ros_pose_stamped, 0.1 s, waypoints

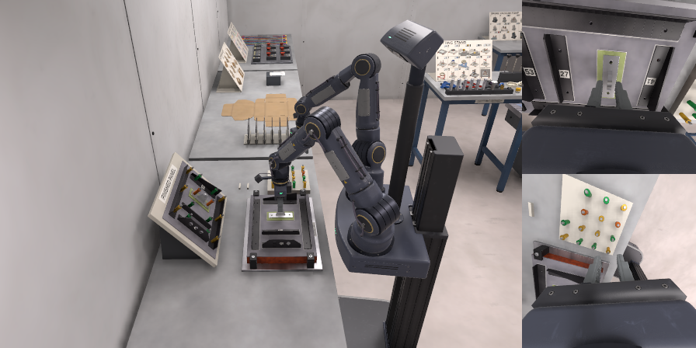R 332 -351 1045, -1 0 -100, -86 -52 0, 28. L 403 -51 951, 0 0 -100, 13 -99 0, 22. Base. Camera 255 1279 1966, 14 -83 -54, -99 -15 -3
right_pose: {position: {x: 0.3319, y: -0.3515, z: 1.0450}, orientation: {x: 0.871, y: -0.491, z: -0.004, w: 0.001}}
right_gripper: {position: 0.0283}
left_pose: {position: {x: 0.4028, y: -0.0506, z: 0.9513}, orientation: {x: -0.998, y: -0.064, z: 0.000, w: 0.001}}
left_gripper: {position: 0.0224}
base: {forward: 0.0000, left: 0.0000, turn_left: 0.000}

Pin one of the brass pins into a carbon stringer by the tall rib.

right_pose: {position: {x: 0.3601, y: -0.3371, z: 1.0250}, orientation: {x: 0.926, y: -0.377, z: -0.001, w: -0.002}}
left_pose: {position: {x: 0.3999, y: -0.0309, z: 0.9713}, orientation: {x: -0.998, y: -0.069, z: 0.000, w: 0.000}}
base: {forward: 0.0000, left: 0.0002, turn_left: 0.001}
